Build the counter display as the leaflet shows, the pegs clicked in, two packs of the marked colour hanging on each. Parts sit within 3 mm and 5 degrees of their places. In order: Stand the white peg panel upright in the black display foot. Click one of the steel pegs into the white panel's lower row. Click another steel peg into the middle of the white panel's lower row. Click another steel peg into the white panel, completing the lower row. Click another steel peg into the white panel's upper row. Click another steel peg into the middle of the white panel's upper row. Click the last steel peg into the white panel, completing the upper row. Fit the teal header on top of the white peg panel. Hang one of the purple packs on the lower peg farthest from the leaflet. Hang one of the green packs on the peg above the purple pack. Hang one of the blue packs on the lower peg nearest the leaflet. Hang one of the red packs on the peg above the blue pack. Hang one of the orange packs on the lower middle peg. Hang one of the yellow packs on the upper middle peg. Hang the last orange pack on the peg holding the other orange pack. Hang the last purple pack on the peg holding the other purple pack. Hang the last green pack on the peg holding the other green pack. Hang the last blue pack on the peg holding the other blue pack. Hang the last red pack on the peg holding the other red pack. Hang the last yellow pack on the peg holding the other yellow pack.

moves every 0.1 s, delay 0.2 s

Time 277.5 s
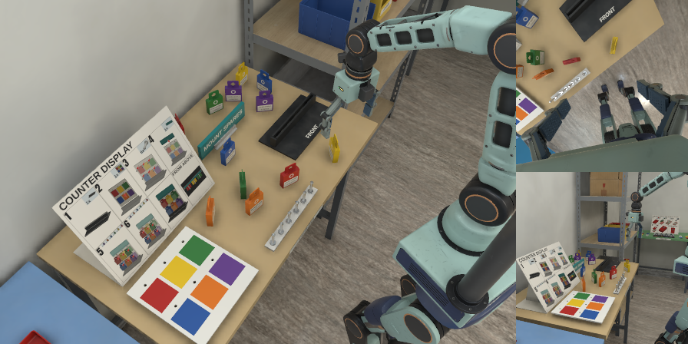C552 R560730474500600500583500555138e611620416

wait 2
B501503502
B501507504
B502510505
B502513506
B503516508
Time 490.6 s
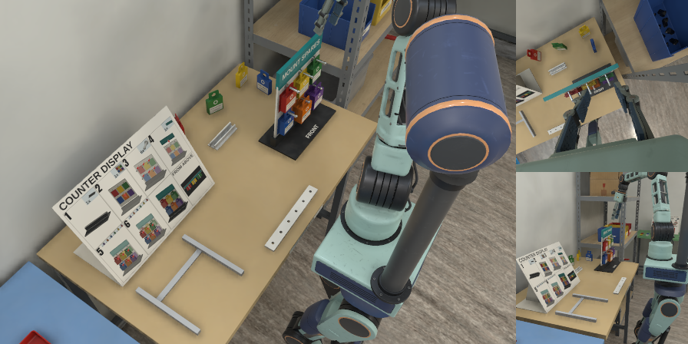C552 R545695543484597518572499570056e574625445

R449508485501506502500
R451519491501505501500
R454528499502504501500
R457534503502503502500
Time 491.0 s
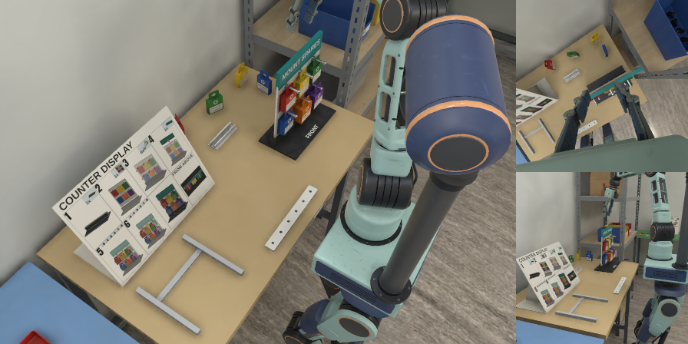C552 R527693537484596521577499563056e569624441

R461539507e491511521
R464542510502501502500e491514524
R467543512502501502500
R467543511502501502500
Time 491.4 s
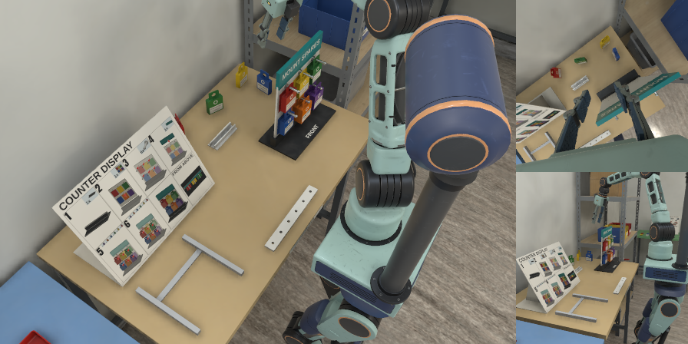C552 R506709538484596524580499559056e563628450

R467543512
R468544513502501502500
R469544513
R469544513503501501500
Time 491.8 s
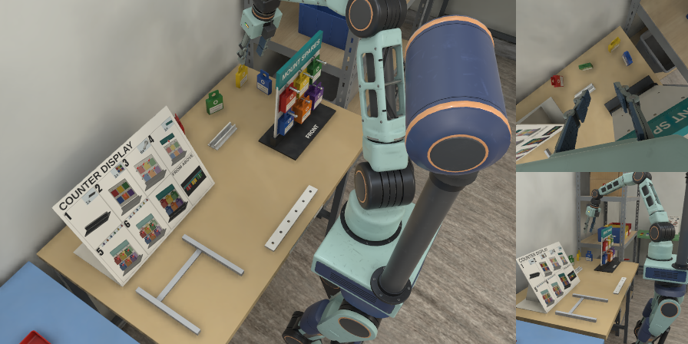C552 R491728543482595526581499558056e554637461

R468544513503501501500
R468544513502500502500
R469543513502501502500
R472540513
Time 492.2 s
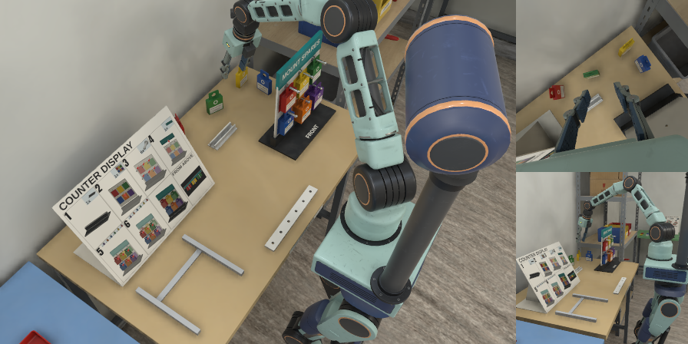C552 R479745548481594529582499557056e546645468

R475533510502500501500
R484524508502500501500
R492512504
hold
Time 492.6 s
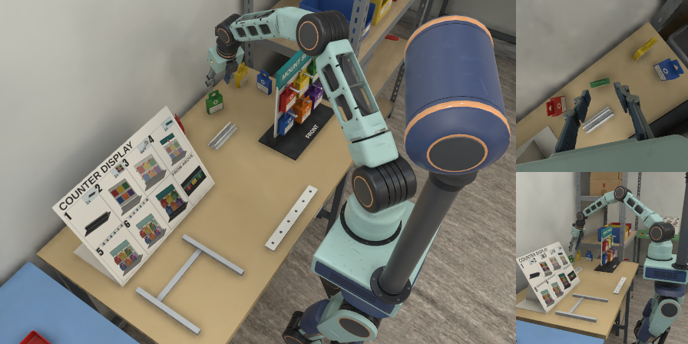C552 R465763553480593530582500557056e533661475

R500499501
hold
R500501501
R499508502
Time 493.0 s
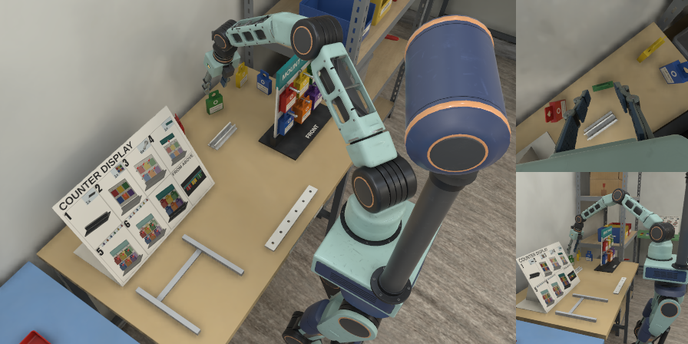C552 R464765554479593531583499556056e533662475

R498516503501500500500
R497520503
R497518503
R498515503
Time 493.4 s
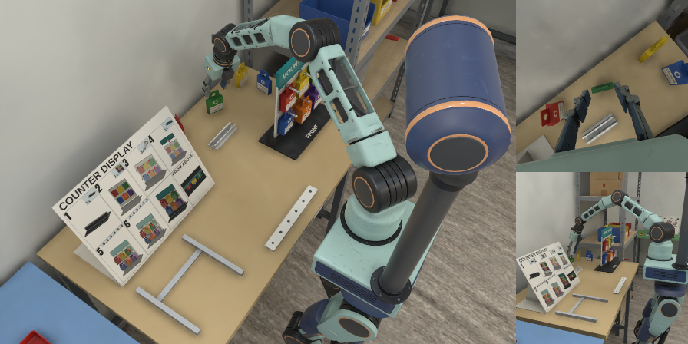C552 R463770555479593532582499557056e531665477

R499513503
hold
R500502500
hold
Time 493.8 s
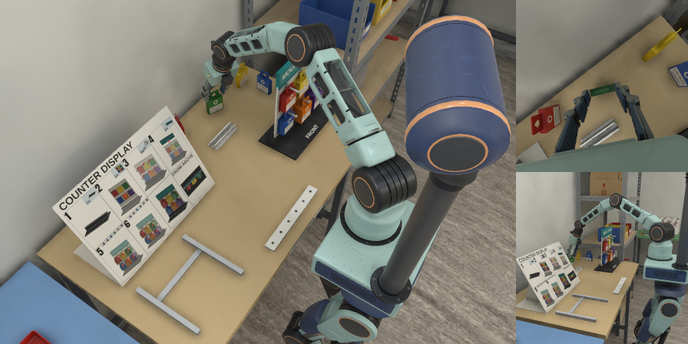C552 R463776556479593532583499556056e530669478

R500500500500500500478
R500500500
hold
hold
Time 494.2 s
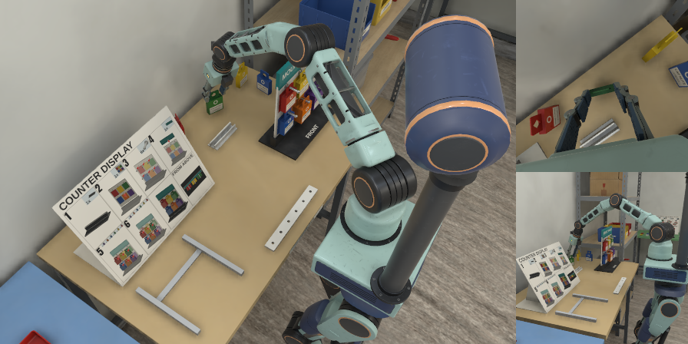C552 R463776556479593532583499556044e530669478

hold
hold
R500500500500500500492
hold
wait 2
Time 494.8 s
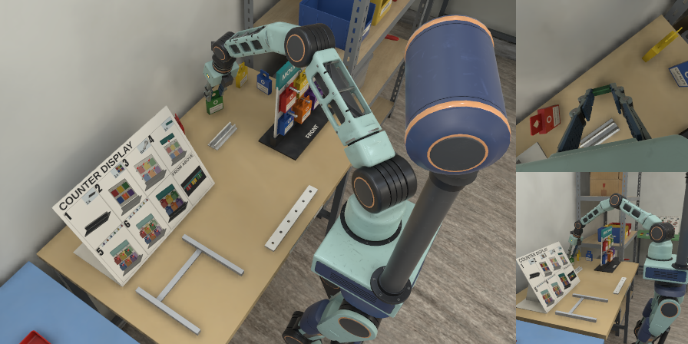C552 R463776556479593532583499556039e530669478

hold
R504488491500499500500e508486497
R508477481499499500500
R515475468498498499500
R519481456497497498500
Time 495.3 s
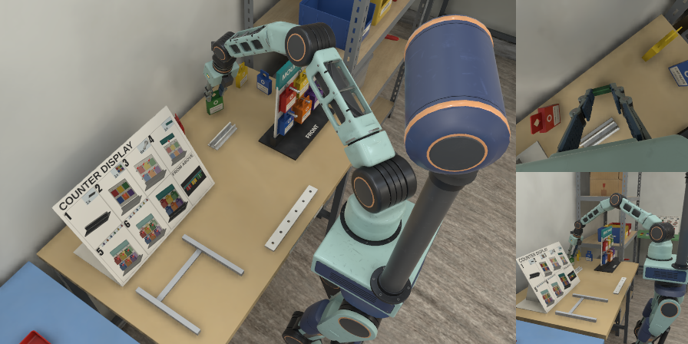C552 R464773553479592532582499557039e533663476

R522484450497497498500
R523485450497497497500
R523486451496497497500
R524486452496497498500
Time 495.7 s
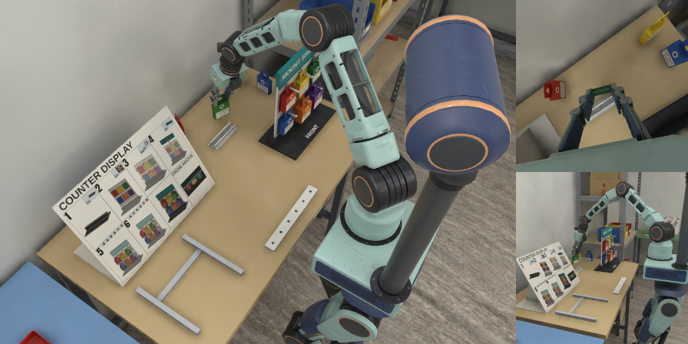C552 R472764535479593529580499560039e539645465

R528485454497497498500
R531484457497496498500
R536483461497496498500
R540483466497495498500
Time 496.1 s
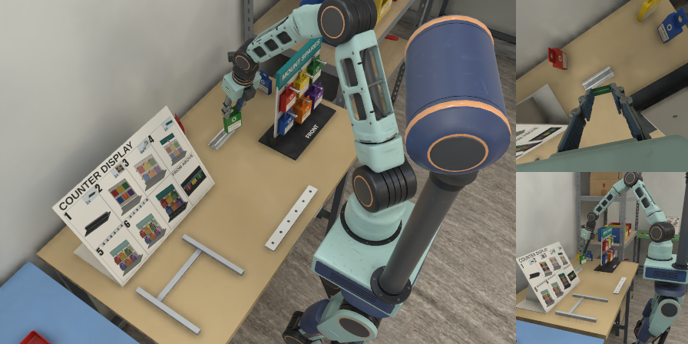C552 R484758514481595525577499564039e548632452

R544483474497495498500
R548483481498495498500
R551483490499494499500
R553483499499494500500
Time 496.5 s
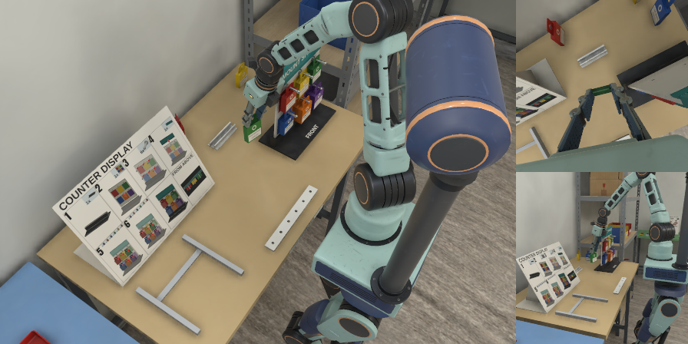C552 R502750501481596521572499569039e561623438

R553484509499495501500
R550486517500495501500
R548488525501495501500
R545490531501496501500
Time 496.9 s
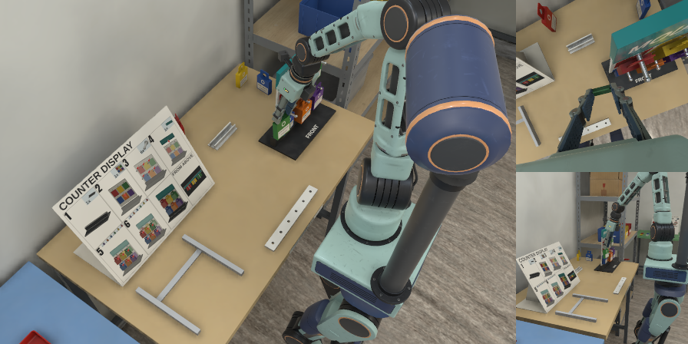C552 R524744502479596519566500575039e571620429

R541492536502497501500e522506516
R538493540502497502500
R538494542502497502500
R536495543502497502500
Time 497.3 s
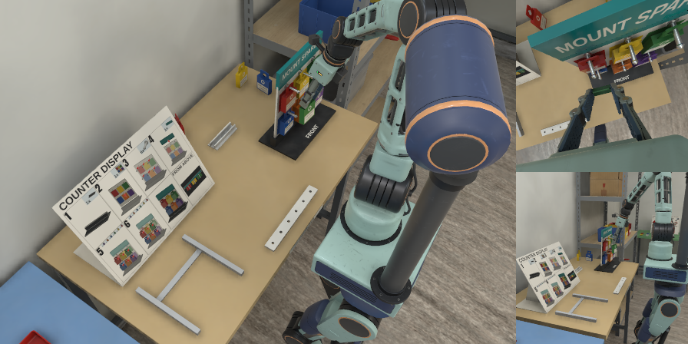C552 R543739516476595519561500579039e580622435

R533495542503498502500
R530495541503498502500
R520497534502498502500
R510500526
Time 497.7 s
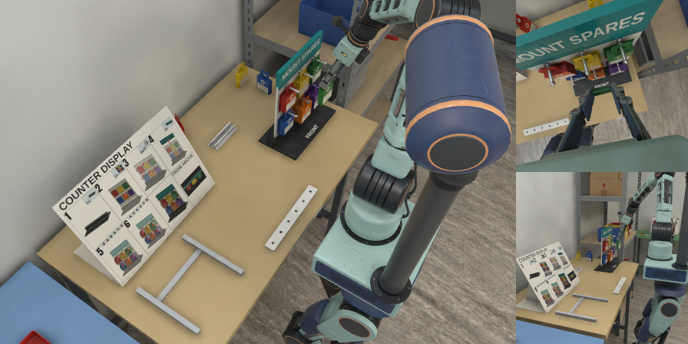C552 R558737534471594520558500582039e590629446

R503500514
hold
R500499500501500500500
hold
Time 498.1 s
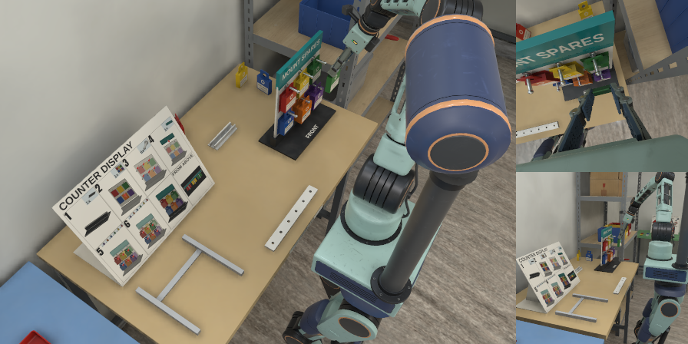C552 R562736543470593520556500583039e593632451

hold
hold
hold
hold
R491499506
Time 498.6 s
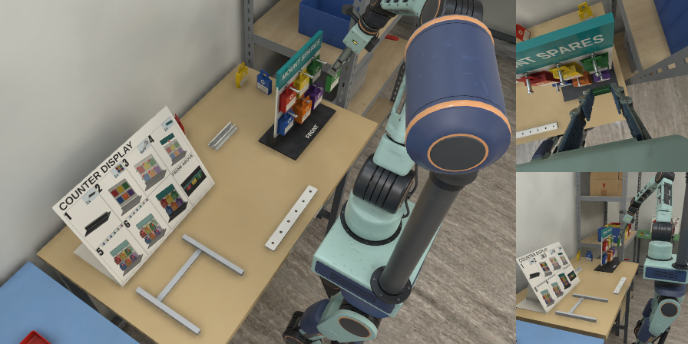C552 R562736543470593521556500583039e593632451

R482499512
R481499513
R484500511501500500500
R488500508
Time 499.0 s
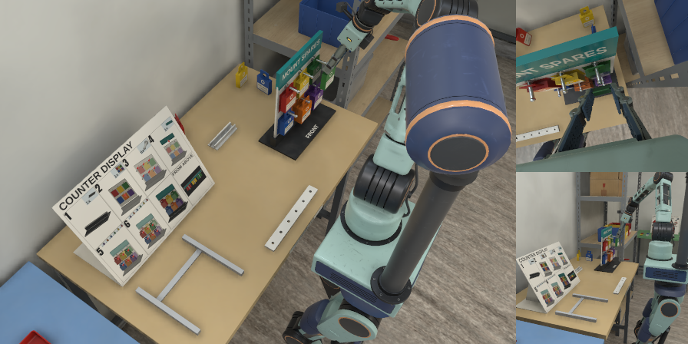C552 R557736547469593521556500583039e591633453

R490502507
R494502504
hold
R500499500
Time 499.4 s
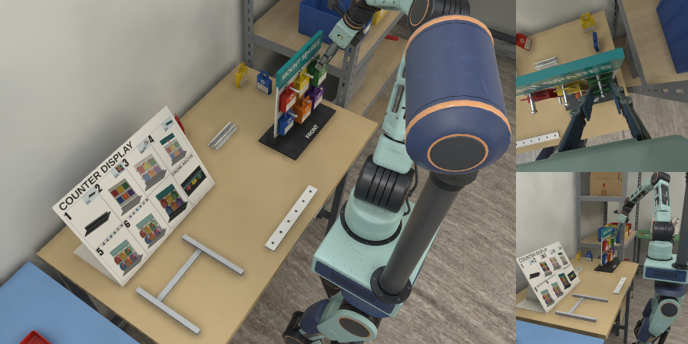C552 R552737550470593521556499583039e589635457

hold
R500500500500500500514
R500500500500500500513
hold
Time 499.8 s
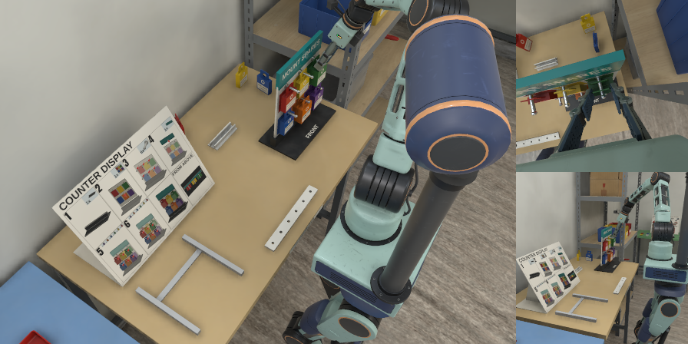C552 R552736550469593522556499583040e589635457

hold
hold
hold
R511492493500501500500
R520481487499503499500
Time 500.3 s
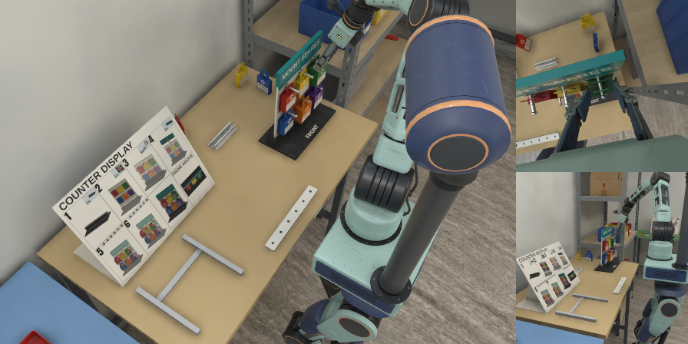C552 R552736550469593522556499583052e589635457

R519465489499507499500
R510454497498512498504
R504447503497516497500
R501447505497517497500e485492489
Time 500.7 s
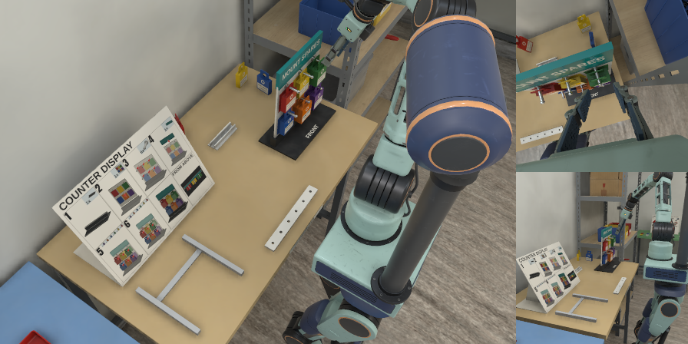C552 R559725546472593523563499578052e588630450

R498449507497518497500
R495456508497518497500
R490465510498519498500
R487477510498519498500
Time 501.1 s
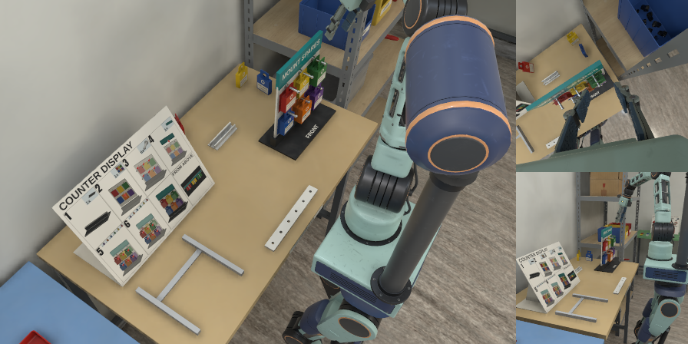C552 R558700549484595526583499556056e580626445

R483488512499519499500
R479497513500519499500
R476506513500519499500
R473512513501519500500
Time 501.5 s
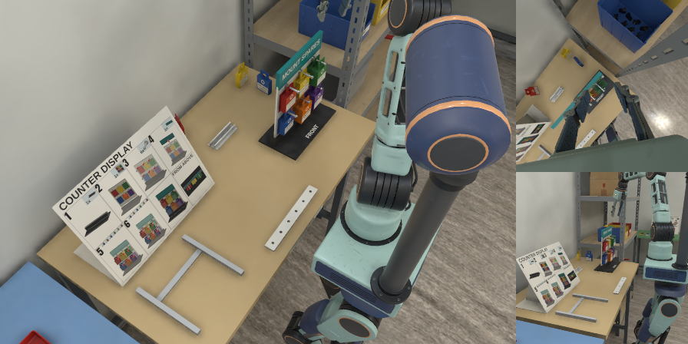C552 R553694553492596527594498533056e575627448

R471519514501519500500
R470524514502519500500
R470529515502519500500
R470532515503519500500
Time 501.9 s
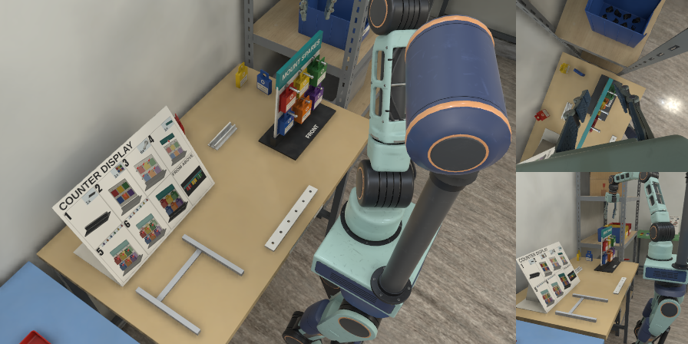C552 R539701560502596529600498501056e565632456

R470536516503519499500e476519521
R470540516504519499500e474523522
R471544516505518499500
R472546515505517499500
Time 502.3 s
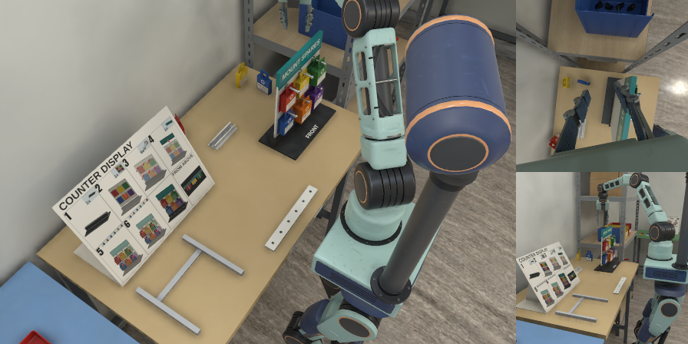C552 R526717567512594531596497472056e554641466

R475546514505515498500
R476548514505514498500
R477548514505514498500
R478548513505514498500
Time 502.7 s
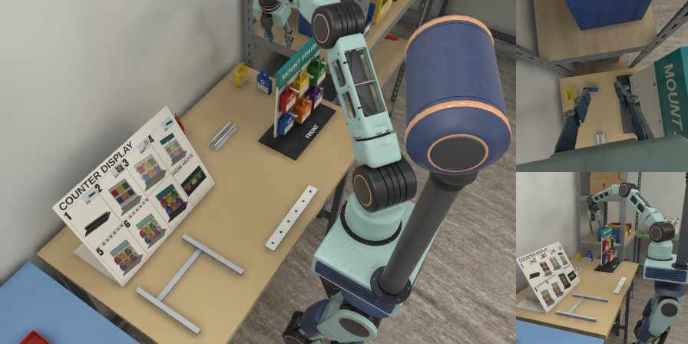C552 R515737573522592533586497450056e539656474

R479547513506513498500
R480545513506512498500
R483537511504510498500
R487527508503507499500
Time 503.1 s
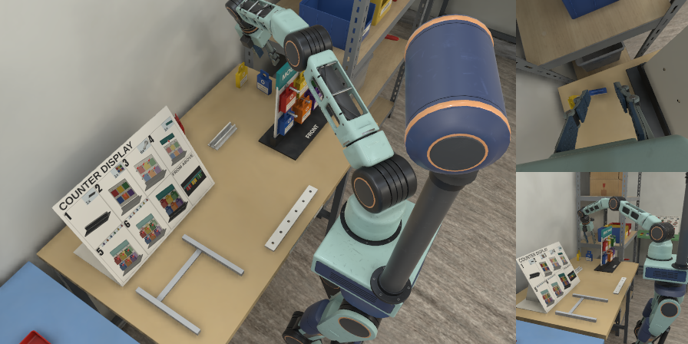C552 R505757579532588534574499433056e526679481

R494514504502504500500
hold
hold
R500500501
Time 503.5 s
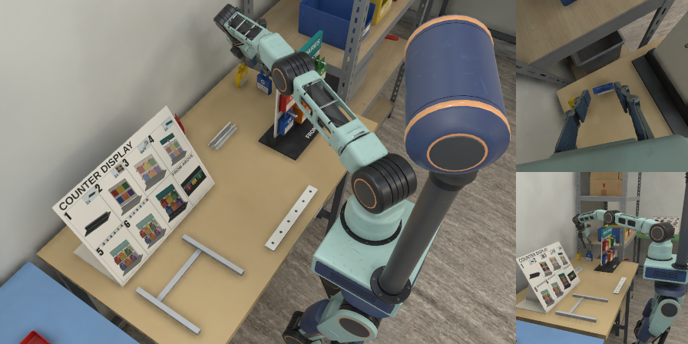C552 R502765581535587534569500428056e523694483

hold
hold
R501509501500498500500
R503517503500497500500
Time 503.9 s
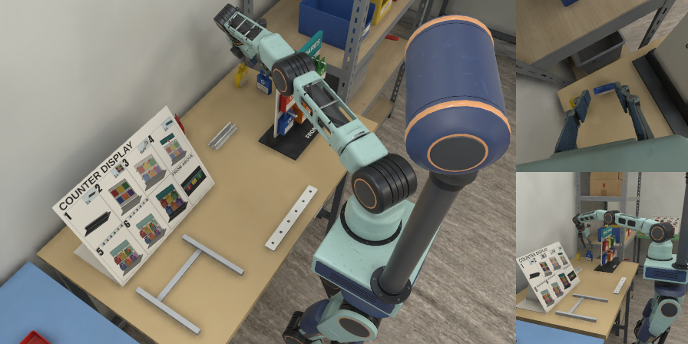C552 R502765581535587534569500428056e523695483

R504519503500497500500
R503518503501497500500
R502515503
R501512502
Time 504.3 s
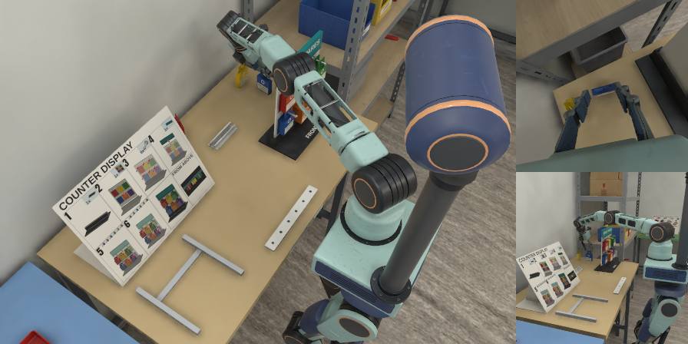C552 R503772582534587536572500431056e523694483

R501507502
R501502501
hold
R500500500500500500478
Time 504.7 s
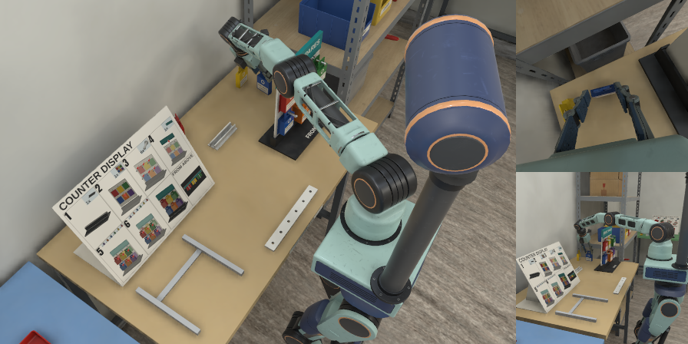C552 R503776583534587536573501431056e523697484

hold
hold
hold
hold
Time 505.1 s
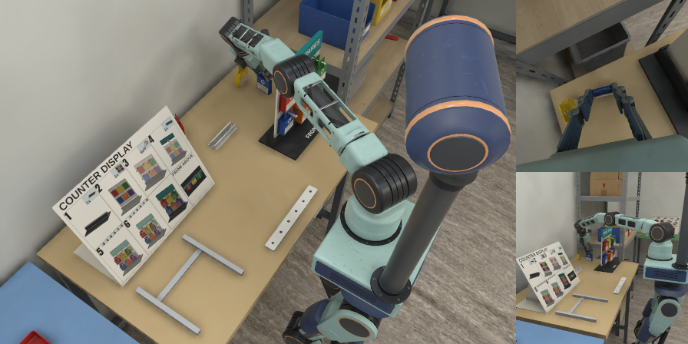C552 R504776583534587536573501431039e523697484

hold
R500500500500500500492
hold
hold
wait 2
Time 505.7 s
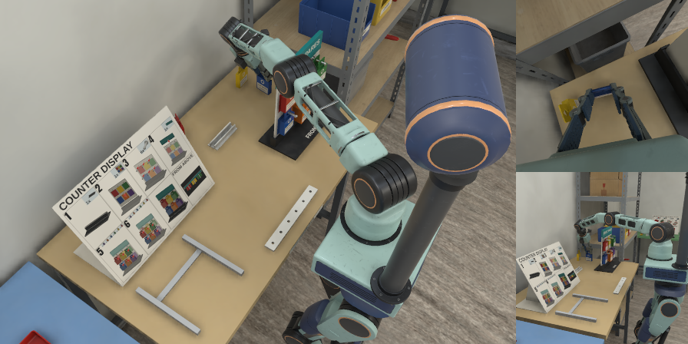C552 R503776583534587536573501431039e523697484

R502484499499498500500
R506468498499497500500
R511454496498494501500
R516451494497492501500e522443492
R518449494497491502500
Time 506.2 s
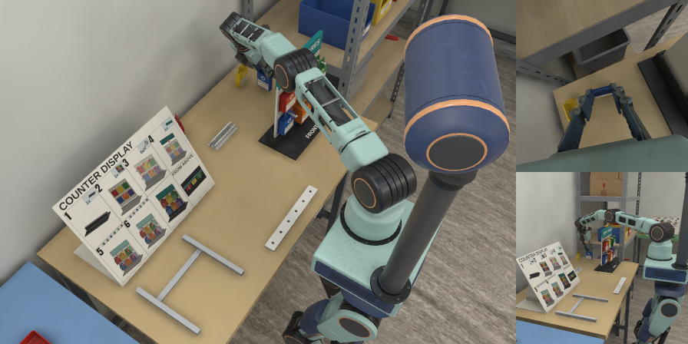C552 R504769583533587537574500433039e524689483

R519449493497490502500
R519448493497489501500
R519448493496489501500
R519450494496490501500
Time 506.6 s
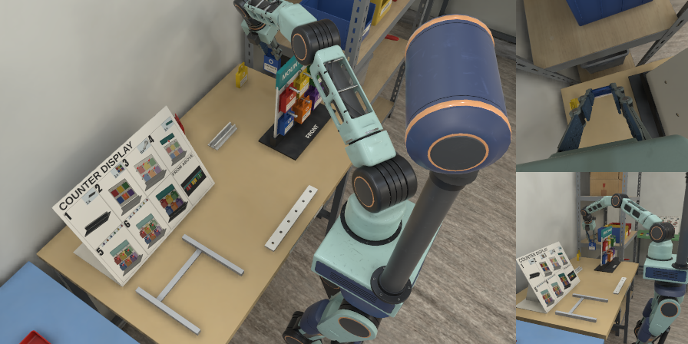C552 R513745579524589538584500446039e537660477

R519450494497490501500
R519449494497490501500
R519449493497490501500
R520450493497489501500
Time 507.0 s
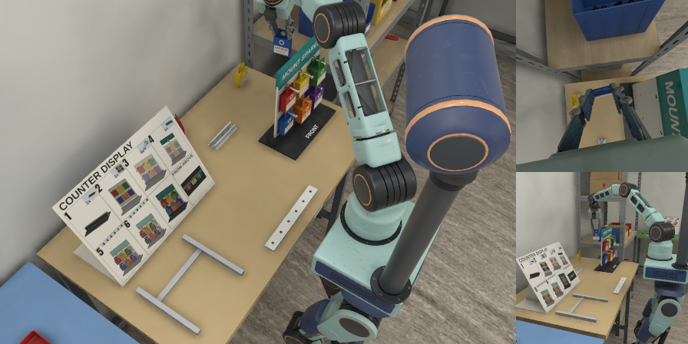C552 R521722576517591537592499461039e547648471

R521451491497488501500
R524452489497486501500
R526457486497484501500e527485487
R527464483497482501500
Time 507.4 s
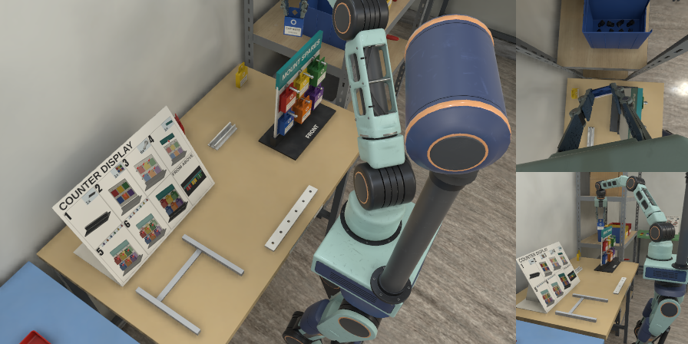C552 R530700573509593536597499478039e557640465

R528471480498481500500
R526480479499481500500
R525487478499481500500
R525494477499481500500
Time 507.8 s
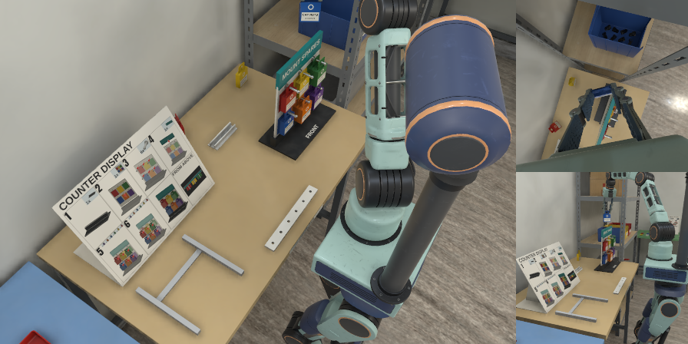C552 R541687566500594534600499501039e566634459

R524499476499481500500
R521507474500482500500
R517514471500481500500
R512525469501482501500
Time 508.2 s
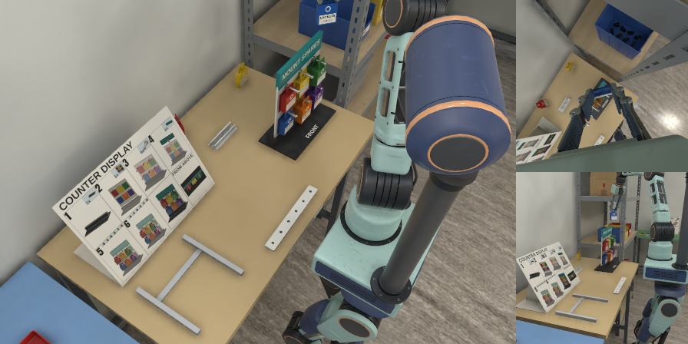C552 R553684555489594532594499533039e576626445

R507535468501483501500
R501542469501485502500
R495544471501488502500
R491547474502490502500
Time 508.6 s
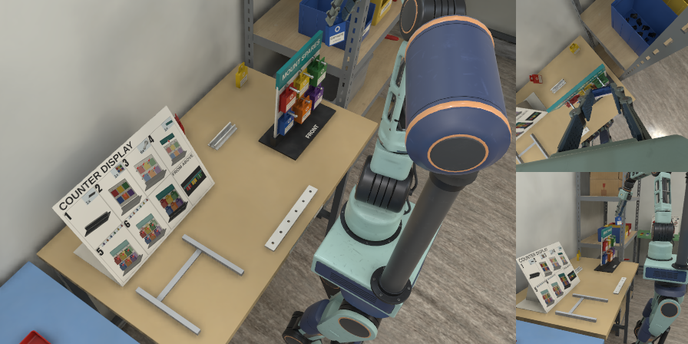C552 R557697541480593530583500556039e577621433

R489547476502492501500
R489548476502493501500
R489547476502493502500
R488548476502493502500e510502506
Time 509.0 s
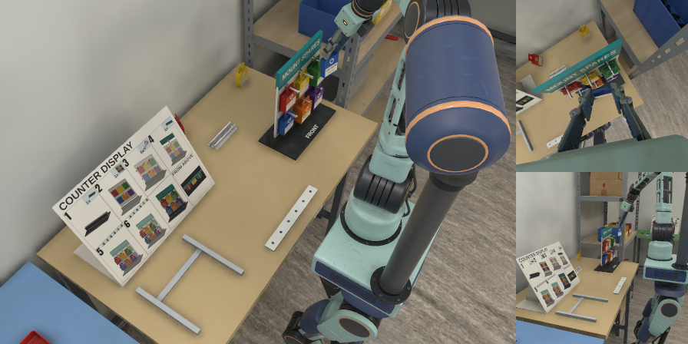C552 R553718530473592529574500568039e577620429

R488547477502493502500e513504511
R489547477502493502500
R488547477502493502500
R488546478502493502500
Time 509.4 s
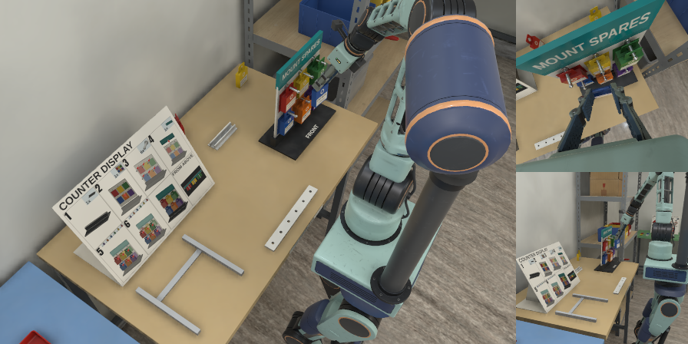C552 R548739520467590529566500575039e582622433

R488543480501493502500
R487534486501495502500
R488523494501497501500
R492511498
